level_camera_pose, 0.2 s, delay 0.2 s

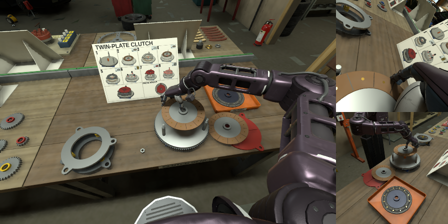R 18 447 379, 0 100 -9, -89 5 45, 75, tips 13 -4 104, 20 83 106, 5 84 106, -9 36 47, -18 35 43. Base. Head -13 52. Camera 1431, 0 79 61, 100 0 0
R504612345500600491411505545075t500500500i500500500m500500500r500500500l500500500 B500500500 E500500

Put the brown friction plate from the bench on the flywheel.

R504615345500599489411506544060t501524500i499490502m500488500r500499500
